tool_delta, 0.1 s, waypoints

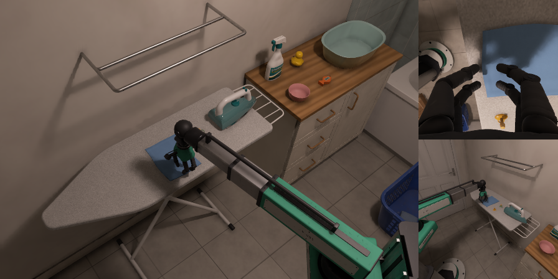R -62 1404 1026, 0 100 0, -58 0 81, 29, tips 18 -22 146, 18 23 146, -18 23 146, -18 -23 146. Camera 1487, 3 76 64, 100 -3 0

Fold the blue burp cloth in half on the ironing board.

R500500527500500498501t500500500i500500500m500500500r500500500
